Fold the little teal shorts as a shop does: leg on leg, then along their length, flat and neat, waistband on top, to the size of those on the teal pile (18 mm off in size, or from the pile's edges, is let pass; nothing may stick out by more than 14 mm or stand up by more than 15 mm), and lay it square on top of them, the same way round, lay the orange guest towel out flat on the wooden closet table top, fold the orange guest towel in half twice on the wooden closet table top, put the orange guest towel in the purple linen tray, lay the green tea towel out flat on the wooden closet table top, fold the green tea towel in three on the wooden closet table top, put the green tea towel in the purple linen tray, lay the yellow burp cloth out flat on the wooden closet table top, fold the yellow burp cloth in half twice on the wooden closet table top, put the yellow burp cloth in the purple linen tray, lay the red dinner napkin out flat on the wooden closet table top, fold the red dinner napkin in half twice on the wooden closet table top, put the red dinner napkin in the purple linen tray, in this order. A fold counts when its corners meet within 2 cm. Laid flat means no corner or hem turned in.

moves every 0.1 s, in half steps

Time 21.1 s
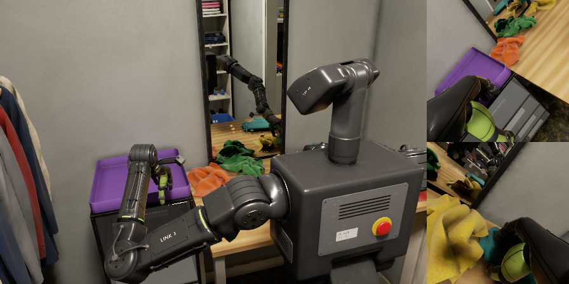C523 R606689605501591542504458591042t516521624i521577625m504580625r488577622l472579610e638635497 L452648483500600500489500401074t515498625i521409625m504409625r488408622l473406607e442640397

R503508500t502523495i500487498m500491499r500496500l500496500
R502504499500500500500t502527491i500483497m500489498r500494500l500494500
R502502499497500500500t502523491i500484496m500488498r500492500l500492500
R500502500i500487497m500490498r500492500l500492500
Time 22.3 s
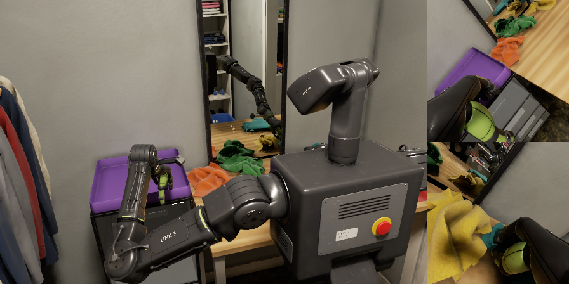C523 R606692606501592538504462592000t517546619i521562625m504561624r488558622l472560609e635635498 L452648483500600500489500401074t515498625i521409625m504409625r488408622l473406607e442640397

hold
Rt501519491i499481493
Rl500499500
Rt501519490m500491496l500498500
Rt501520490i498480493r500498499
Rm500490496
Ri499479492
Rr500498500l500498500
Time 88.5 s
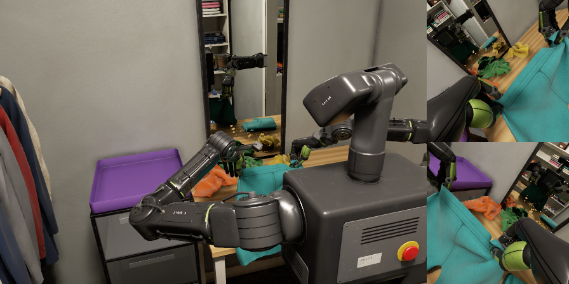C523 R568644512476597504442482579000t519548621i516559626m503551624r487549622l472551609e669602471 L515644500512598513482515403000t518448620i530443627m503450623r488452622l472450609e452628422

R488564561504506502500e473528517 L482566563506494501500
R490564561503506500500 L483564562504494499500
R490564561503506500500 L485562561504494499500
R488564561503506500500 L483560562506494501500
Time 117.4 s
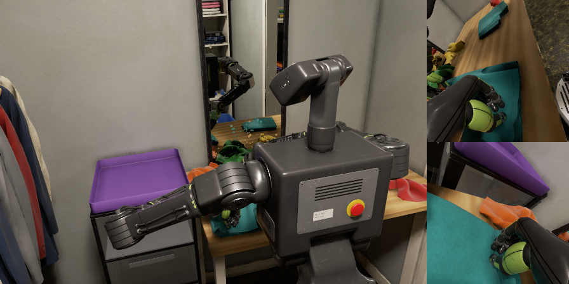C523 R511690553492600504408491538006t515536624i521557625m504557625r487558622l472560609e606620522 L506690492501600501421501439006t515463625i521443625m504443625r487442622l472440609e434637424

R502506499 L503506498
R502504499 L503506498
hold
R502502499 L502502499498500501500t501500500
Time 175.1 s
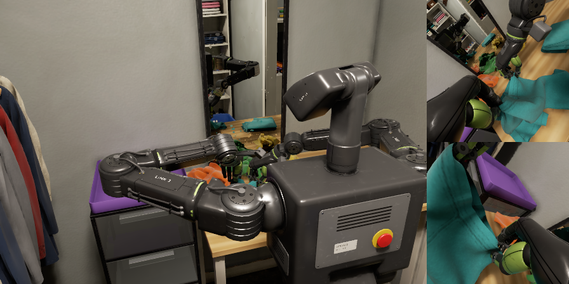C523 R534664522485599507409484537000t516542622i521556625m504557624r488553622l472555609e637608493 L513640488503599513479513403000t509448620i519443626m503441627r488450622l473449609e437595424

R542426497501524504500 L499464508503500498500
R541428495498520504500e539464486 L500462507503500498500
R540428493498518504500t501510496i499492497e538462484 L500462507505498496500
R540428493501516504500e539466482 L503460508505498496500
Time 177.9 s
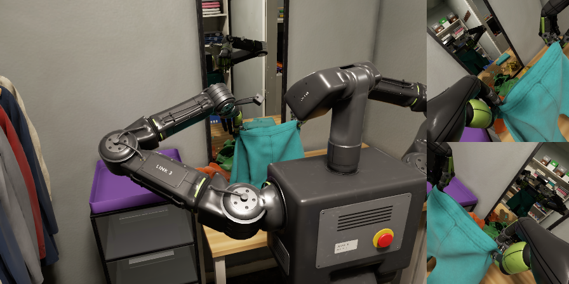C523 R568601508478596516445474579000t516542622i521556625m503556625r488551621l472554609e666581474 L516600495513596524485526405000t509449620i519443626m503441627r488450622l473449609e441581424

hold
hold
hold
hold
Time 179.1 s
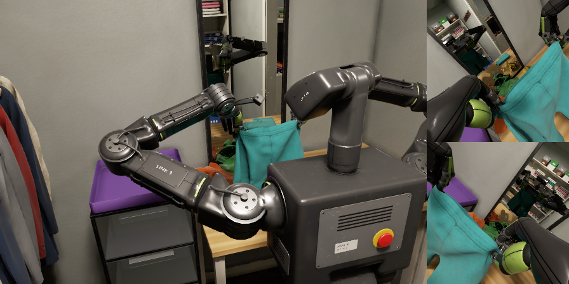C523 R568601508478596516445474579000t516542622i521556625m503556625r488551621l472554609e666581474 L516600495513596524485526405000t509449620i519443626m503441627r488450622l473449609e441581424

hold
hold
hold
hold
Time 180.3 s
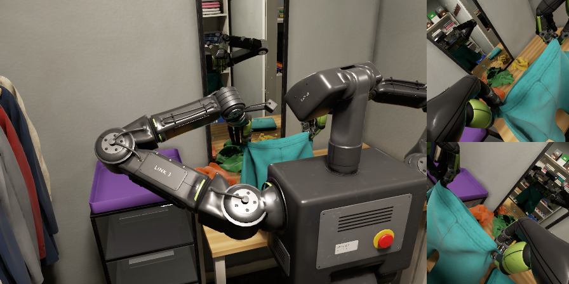C523 R573604488484598510441483579000t516542622i521556625m503556625r488551621l472554609e670579469 L521603475509598516481517403000t509449620i519443626m503441627r488450622l473449609e441578420

R506516471493498490500 L507520472490502503500e502492499
R504520482494496492500 L506524481490504503500e502496499
R502532489 L502532489
R501544494 L501542494
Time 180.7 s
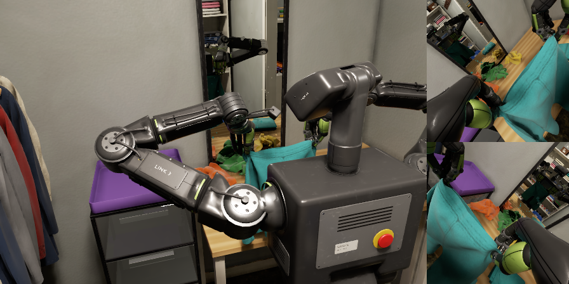C523 R574610483489599506439489578000t516542622i521556625m503556625r488551621l472553609e670580470 L522609471508599509479511403000t509449620i519443626m503441627r488450622l473449609e441578420

R500552497 L502550499
R498558501 L501558502
R497562517 L498560514503500500500
R493560535501500502500e501530509 L494558532
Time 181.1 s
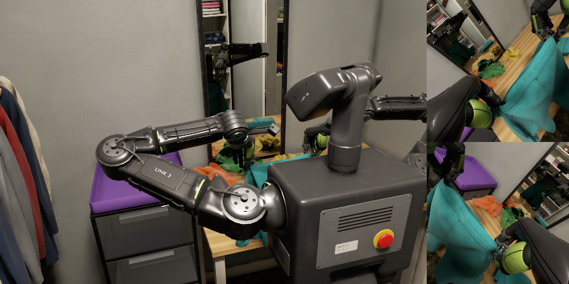C523 R574622485489599506439489578000t516542622i521556625m503556625r488551621l472553609e670586471 L522621472507599510479511403000t509449620i519443626m503441627r488450622l473449609e439584422

R489558555e497530512 L489558553503500500500
R485556571504500502500e491534519 L484558569504500499500
R484558573e490536520 L482556573
R488558568504500502500e489534515 L481556569
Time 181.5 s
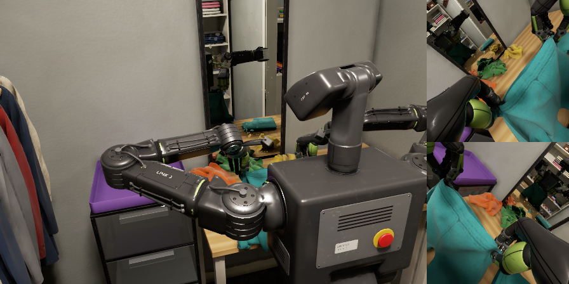C523 R571635499488599507439487578000t516542622i521556625m503556625r488551621l472553609e669593475 L519634486508599512479513403000t509449620i519443626m503441627r488450622l473449609e439592426

R489558563e489534515 L482558563
R489558560e486530518 L484558559
R488558558 L485560558
R488560558 L486562559
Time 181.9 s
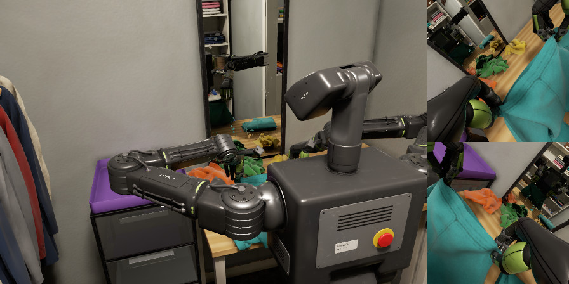C523 R568648512488599508439486578000t516542622i521556625m503556625r488551621l472553609e665599479 L516647500508599512479513403000t509449620i519443626m503441627r488450622l473449609e440599430

R488562558 L486564559503498500500
R489560560501502502500 L486560559e514528527
R486556559 L485560561
R485556561 L483558562502500499500
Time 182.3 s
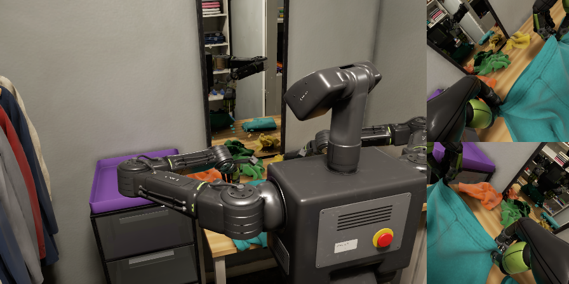C523 R565662525487599507439486578000t516542622i521556625m503556625r488551621l472553609e660606483 L513661513508599512479514403000t509449620i519443626m503441627r488450622l473449609e444605436

R482556563e462522523 L483556562
R482556563 L484554563
R484552566 L484552566e530524535
R485548568 L484548566e536518538
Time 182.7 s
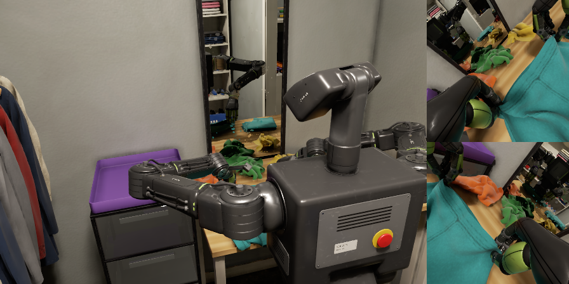C523 R561676541487599507439486578000t516542622i521556625m503556625r488551621l472553609e649612488 L509676528508599512479514403000t509449620i519443626m503441627r488450622l473449609e451612445

R485542571500500500500 L485544571498500501500e541514542
R485542571498500497500 L486542572e547514547
R483536575498500497500 L486536572497498502500
R482532573498502497500 L485530571496498501500
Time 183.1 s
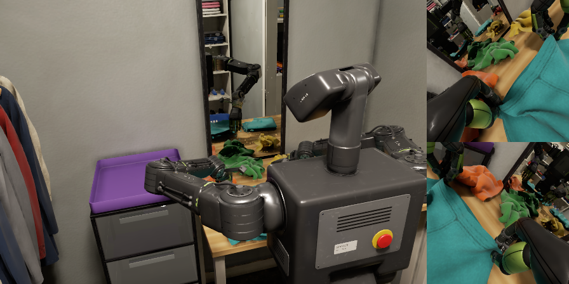C523 R558685554489599505439489578000t516542622i521556625m503556625r488551621l472553609e638615492 L506685542507599509479511403000t509449620i519443626m503441627r488450622l473449609e458614452

R485526561499502498500 L488524561
R490518544499500498500 L490520544500500500500
R497506522500500500500 L495508521
R499500506
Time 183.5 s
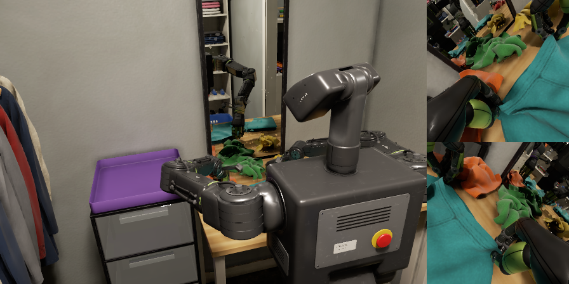C523 R556690564490599503439492579000t516542622i521556625m503556625r488551621l472553609e628619494 L504689552508599508479509403000t509449620i519443626m503441627r488450622l473449609e467619458

hold
R500496497
hold
hold
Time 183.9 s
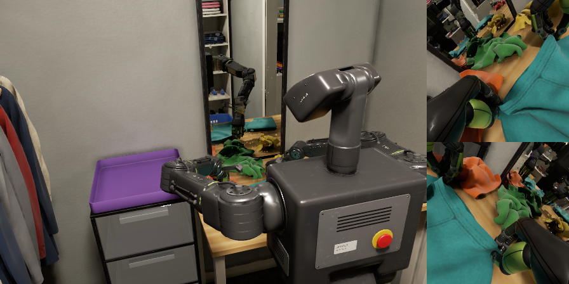C523 R556690564490599504439491579000t516542622i521556625m503556625r488551621l472553609e628619494 L504689552507599508479509403000t509449620i519443626m503441627r488450622l473449609e467619458

L500498500
L500498500
hold
hold
R502500499 L500500497
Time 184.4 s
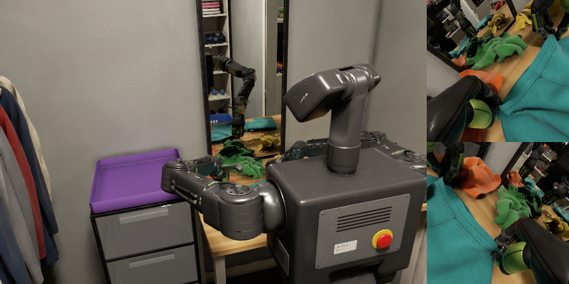C523 R556690564490599504439491579000t516542622i521556625m503556625r488551621l472553609e628619494 L504689552507599508479509403000t509449620i519443626m503441627r488450622l473449609e467619458

R502502499 L502504499
R503504498 L500506500
R504506499t501510497 L498508501
R504506502t501508497i499493498 L496506501t508487494i501516494m502511495r500498500l500498500
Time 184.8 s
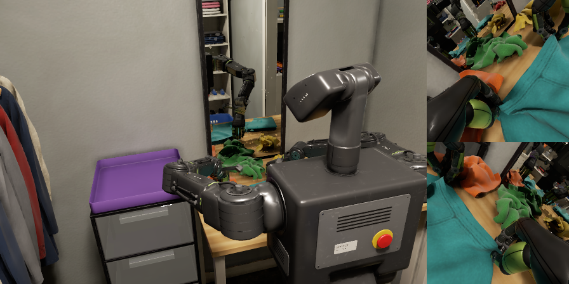C523 R556691565490599504439491579000t516542622i521556625m503556625r488551621l472553609e627620493 L504690553508599508479510403000t509448620i519443626m503441627r488450622l473449609e468620458

R502502503i500494498 L496506501498500501500t506504501i502505498m501503497r500493500l499493500
R501500504t500503499i500496499m501499499r500503500l500503500 L497500502t506518504i502496499m501498498r500493499l499489500
R502498506t499495501i500503500m501503500r500508500l500508500 L498496504t505519505m501499498r500492500l500491500
R500496507t499486502i500511500m500510500r500510500l500511500 L499494508t505526504i500489499m501492498r500492500l500490500
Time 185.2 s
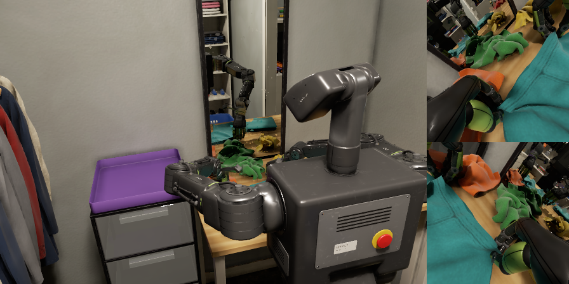C523 R557691566490599504439491579001t516541623i521556625m504558625r488554621l472556609e626621493 L503691554507599508479509403006t514461623i521440625m504440625r488443621l472439609e469621459

R500494507t499489502i500508500m500506500r500509500l500506500 L499494508t503518502i500493501m500494500r500492501
R500490503t499482501i500513500m500511500r500509500l501510500 L497490502t502521500i500490501m500490500r500488500l501491500
R499480498t499484500i500508500r500510500l501509500e497486502 L494480495t501516499i500495500l500492500
R493448480r500508500l500509500 L492448479m500496500
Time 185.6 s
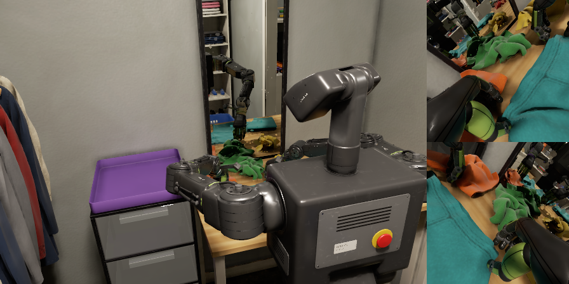C523 R556690568490599503439491579032t515522624i521570625m504570625r488567621l473569610e625620494 L502689555507599507479509403040t517484624i521430626m504430625r488430622l473428609e469620459

R487422462t500499500i500500501m500501500r500504500l499504500 L492422461t499500500i500501500m500501500r500499500l500499500e452444478
R483436446502496499500t500505500m500499500l499501500 L492434449501504502500t498491500e450448472
R476468436500490497500t501508500i500496500m500496500r500497500l500498500 L496468441498508501500i500503500m500503500r500503500l500503500
R467492428498484497500t501506499i500498499m500498500 L499492434497512502500t499493500l500503500
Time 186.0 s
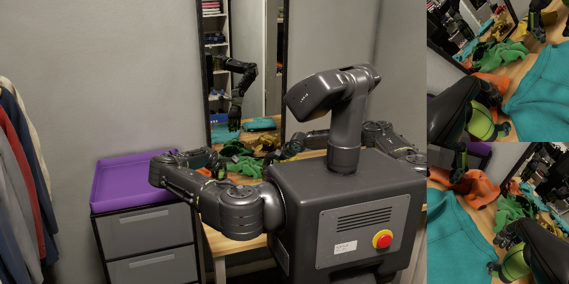C523 R553678558491600504436491576032t515523624i521570626m504570625r488570621l472572609e632610494 L500678545506600508476509403035t516481624i521431625m504431625r488430621l473428609e459610453

R458500419498482497500t500504500i500496499m500496500r500496500l500496500 L502500429497514502500t499495500i500504500m500504500r500504500l500504500
R454502407499482496500t500501500i500499500m499500500 L504502420495514504500
R452502397499482496500t500505500i500497500m500499500r500496500l500496500 L503502413495514504500t500496500i500504500m500504500r500504500l500504500
R450504395499482496500t500503500i500497500m500496500e485496503 L505504409497514502500t500496500e463490456
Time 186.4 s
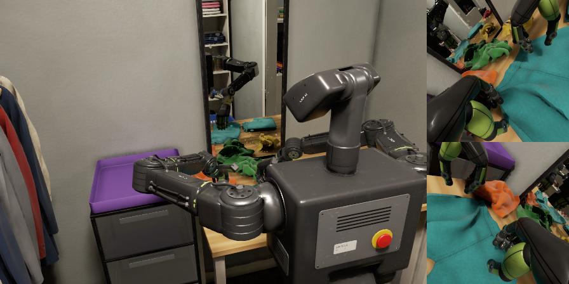C523 R543679539494600503426494567025t515527624i521567625m504568625r488566621l472568610e632609494 L501678529504600505466506406026t515476624i521435625m504435625r488434621l473432610e449609443

R450508398498482497500t500503500i500496500r500496500l500496500e478498504 L507508411497514502500t500496500i500504500m500504500r500504500l500504500
R451508402498482497500t500503500i500496500m500495500e469502505 L509508417497514502500t500496500
R457508407499482496500i500496500m500495500r500496500l500495500 L505510422495514504500t500496500i500504500m500504500r500504500l500504500
R464508417499482496500t500503500i500496500l500497500 L505510429495514504500t500496500
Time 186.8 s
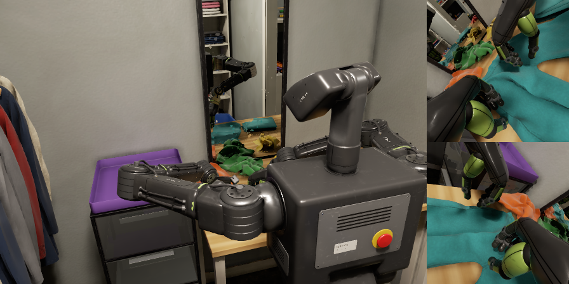C523 R533681518497600501418496557016t515531624i521562625m504562625r488562621l472564610e627610495 L501680511503600502457503410018t515471624i521439625m504439625r488438621l473436610e442608434

R471506430499482496500t500503500i500496500m500496500r500496500l500496500 L506506441498514504500t500496500i500504500m500504500r500504500l500504500
R483510446498484497500t499503500 L507510455498514504500t500496500
R493512463498486497500t499503500 L506512468497512502500t500496500
R498516477t500501500 L506516478497508502500t500496500
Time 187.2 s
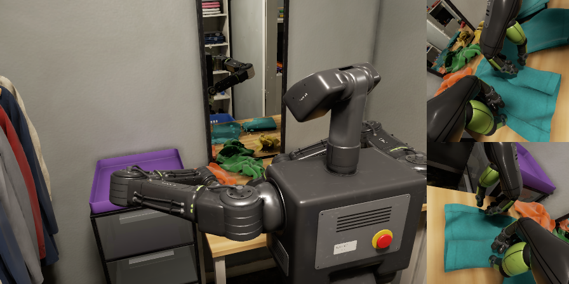C523 R528683506499600500412499547009t515534624i521558625m504558625r488558621l472560610e623611495 L502683501500600501448501415009t515467624i521443625m504443625r488442621l473440609e439608429

R501522484500496500500t501506498i500497499m500498499 L504522485t500496499i500503499m500501500
R503530488t500502500i500499500m500499500 L503530488t500498500i499500500m499500500
R501534492t501507498i500497499m500498499 L504532492t500496499i500502499m500501499
R501532494t501511496i499495498m500497499r500495500l500497500e492516499 L505528494t501492498i500505499m500502499r500506500l500505500
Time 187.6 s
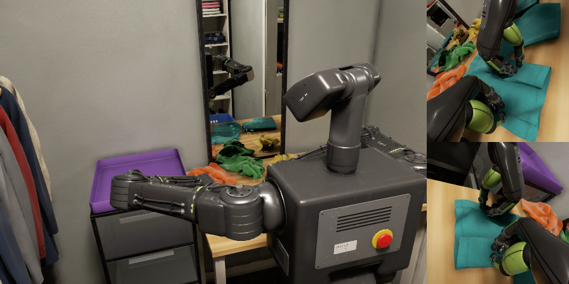C523 R528689504500600500411500545003t515538623i521556625m504556625r488558621l472560610e623616495 L503689499500600500447500415004t515463624i521444625m504443625r488442621l473440609e440611429

R502524496r500494500l500494500e492510499 L504522495t500501500i500499500m500499500r499500500l500500499
Rt500505498e494506499 Lt499503501i500497501r500499500l500499500
L502502499
Ri500498500 Lt499503501i500497501m500499501
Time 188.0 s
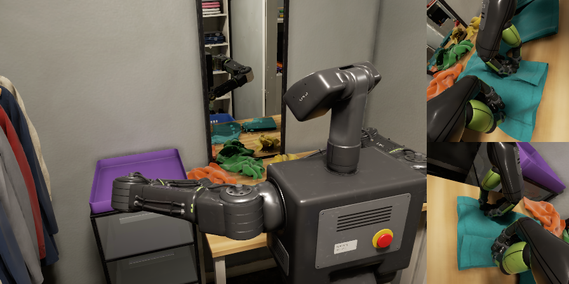C523 R528692503499600500411499545000t515544621i520554623m504554624r488552621l472554610e622616495 L503692498500600500447500415002t515462623i521445625m504443624r488443621l473440609e440613429

Rt501503500 Li500496501
Rt501502500 Lt500503501m500499501
Rt501501500i500499500 Lt500504501i500495501
Rt500499500r500499500l500499500 L499502498m500498501
Rt500498501i500500501m500500501 L496502498t499504501
Rt500497501i501501501m500501501 L490502497i501496502
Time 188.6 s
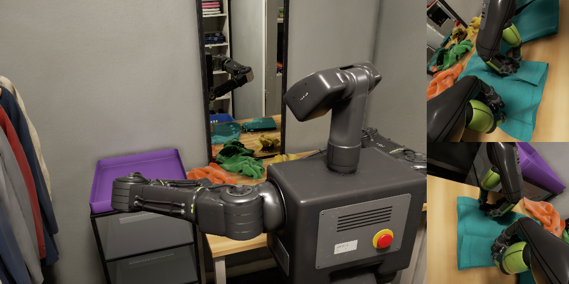C523 R528692503499600500411499545000t515542622i520553624m504554624r488551621l472553610e622616495 L503692498500600500447500415005t515463624i521443625m504443625r488442622l473440610e440613429

Rt500497501 L486504498500500500500t499504502
Rr500499500l500499500 L485504496m500498501
Rt500498501 L484506495
Ri500502501 L482506493i500499500m500499501
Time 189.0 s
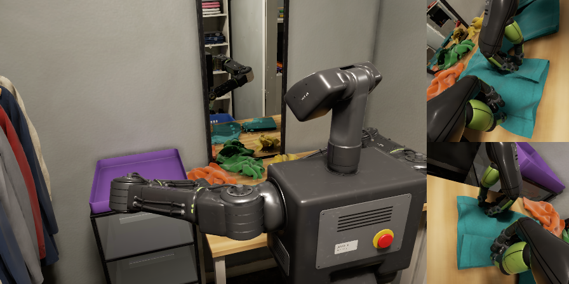C523 R528692503499600500411499545000t515539623i521553624m504554625r488550621l472552610e622616495 L501692498501600501446501416008t516463625i522440626m504441626r488442622l473440610e439612427

Rt500498501 L481506491t499503500
L481506491i499502499m500501500
R503508498 L480506493i499503499
L480506493t499502500i499504499m500502499
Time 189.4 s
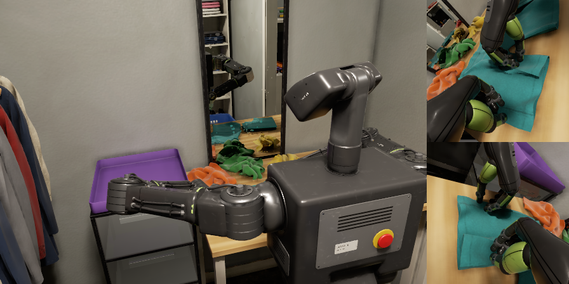C523 R528692503499600500411499545001t515538624i521553625m504555625r488550621l472552610e622616495 L498692497501600501446501416011t515466625i521440626m504441626r488442622l473440610e438612425

L482506493t500499499i499504499
L482506493t500498499m500502499e496490495
L481504491i499504499
L482504493t500499500i500505499m500502500
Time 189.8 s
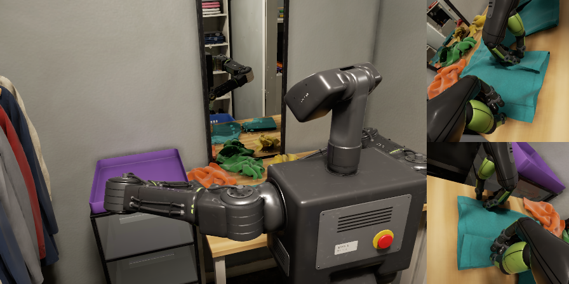C523 R528692503499600500411499545001t515538624i521553625m504555625r488550621l472552610e622617495 L495692496501600501446501416008t515465624i521440626m504443625r488442622l473440610e437610424

L486504495m500501500
Li500505498m500499500
Li499505498m500499500
hold
L498504497
